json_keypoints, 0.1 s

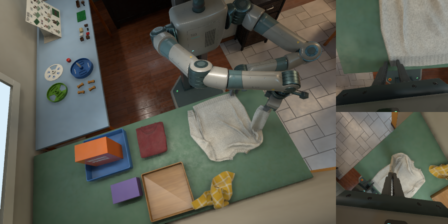R 634 159 305, 0 0 -100, 68 -74 0, 5. L 377 144 23, 0 0 -100, 8 -100 0, 32. Base. Camera 898 -292 1244, -40 -4 -91, 27 95 -16
{"right": {"points": [634.4, 159.0, 424.8, 626.0, 167.7, 304.8, 642.7, 149.6, 304.8]}, "left": {"points": [376.4, 144.6, 143.1, 378.9, 118.4, 23.2, 374.6, 169.8, 23.0]}, "base": [0.0, 0.0, 0.000]}

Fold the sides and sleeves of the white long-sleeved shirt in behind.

{"right": {"points": [634.4, 158.9, 424.8, 625.6, 168.0, 304.8, 643.3, 148.9, 304.9]}, "left": {"points": [376.5, 144.6, 140.7, 379.1, 118.4, 20.8, 374.8, 169.8, 20.6]}, "base": [-0.2, 0.0, 0.000]}
